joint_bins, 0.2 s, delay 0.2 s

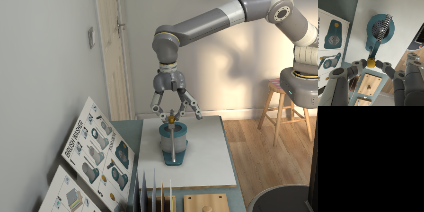R joints -47 47 -38 68 3 88 150, 666 292 1028, 0 0 -100, -97 -25 0, 21, tips 0 -23 175, 30 106 172, 0 21 177, -30 95 176. Torso joints 755. Camera 715 1599 1668, -1 -91 -42, -100 4 -6

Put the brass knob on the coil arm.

128 128 128 128 128 128 128 50 128 126 128 128 128 128 128 130 128 128 130 127 128
